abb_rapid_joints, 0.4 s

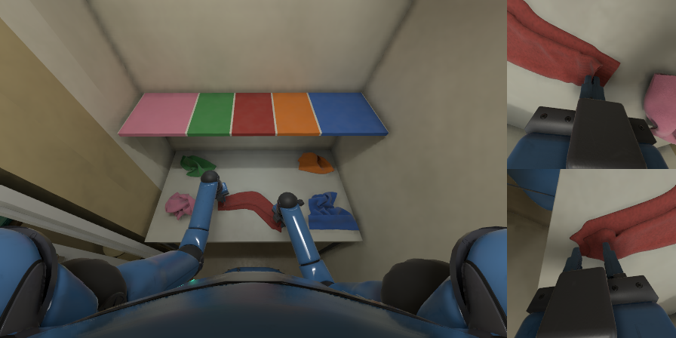R joints -15 -6 104 0 -97 -111, 385 -132 861, 0 0 -100, 81 59 0, 41. L joints -4 9 85 5 -91 -155, 504 167 857, 4 -9 -100, -35 93 -10, 3. Torso joints 781. Base. Head 0 54. Camera 103 0 1697, 58 0 -81, 0 -100 0
T_ROB_R: MoveAbsJ [-15.2,-6.4,103.8,0.2,-97.3,-110.9], vmax, fine, tool0;
T_ROB_R: g_MoveTo 41.3;
T_ROB_L: MoveAbsJ [-3.9,9.4,84.8,5.0,-91.4,-155.2], vmax, fine, tool0;
T_ROB_L: g_MoveTo 2.7;
Set_torso [780.8];
Set_base [0.0,0.0,0.0];
Set_head [0.1,54.3];

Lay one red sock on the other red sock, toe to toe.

T_ROB_R: MoveAbsJ [-15.0,-6.4,103.9,0.2,-97.5,-111.2], vmax, fine, tool0;
T_ROB_R: g_MoveTo 40.3;
T_ROB_L: MoveAbsJ [1.6,5.1,89.2,13.7,-87.6,-161.7], vmax, fine, tool0;
T_ROB_L: g_MoveTo 4.4;
Set_base [0.1,0.0,0.0];
